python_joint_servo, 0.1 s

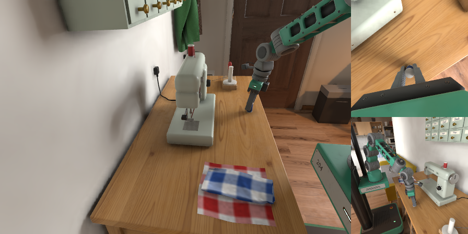R joints 64 20 23 89 -9 41 -35, 330 -449 28, 16 -6 -98, -38 -93 0, 24. Torso joints 429. Camera 487 441 511, 19 -83 -52, -98 -19 -6
arm.servo_j([1.110, 0.355, 0.394, 1.548, -0.154, 0.710, -0.613])
arm.gripper.move(0.024)
torso.move(0.429)

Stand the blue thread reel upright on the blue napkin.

arm.servo_j([1.108, 0.339, 0.388, 1.554, -0.156, 0.725, -0.609])
arm.gripper.move(0.017)
